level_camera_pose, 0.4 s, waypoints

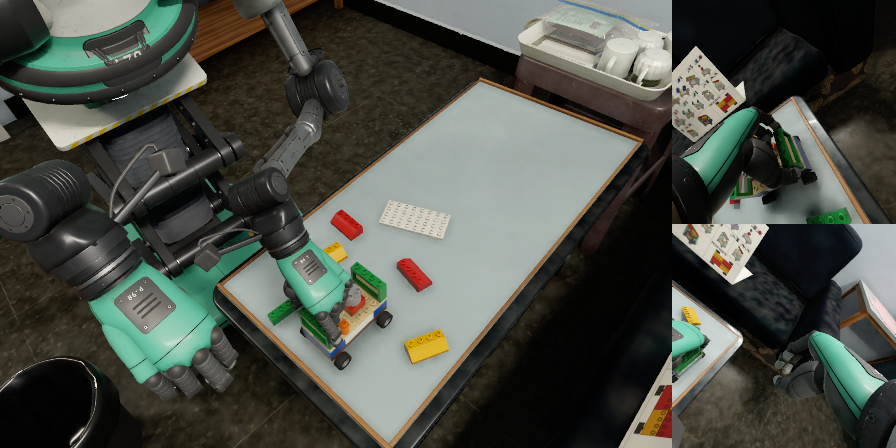R -168 439 199, 0 100 0, 77 0 -64, 9, tips 15 35 124, 23 59 126, 6 59 125, -10 40 66, -21 39 60. L -77 607 327, -2 100 -3, -70 1 72, 39, tips 15 -10 124, 15 -83 125, 6 -45 62, -10 -42 56, -22 -41 51. Camera 699, -6 76 65, 100 8 0
R458610300500600500577500436009t500500500i500500500m500500500r500500500l500500500 L481652332498600497430501572039t500500500i500500500m500500500r500500500l500500500

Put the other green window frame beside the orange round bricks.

Rr500500499l499500500 L480654332502600493430507571023t502468494i504533493l500499500
